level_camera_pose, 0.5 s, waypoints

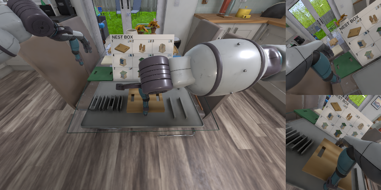R 10 377 342, 0 100 3, -1 -3 100, 119, tips 21 -29 143, 30 144 145, 6 144 146. L -331 263 566, 1 98 18, -6 18 -98, 90, tips 21 -2 153, 30 -113 155, 6 -113 155. Base. Head 0 46. Camera 468, 0 72 70, 100 0 0
R503594335500600503499497600119t500500500i500500500m500500500 L417566392501598518494518402090t500500500i500500500m500500500 B500500500 E500500

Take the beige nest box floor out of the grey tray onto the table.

R531591348500600502499498600119t500511504i500487505m500491502 L418566392501598518495518402090
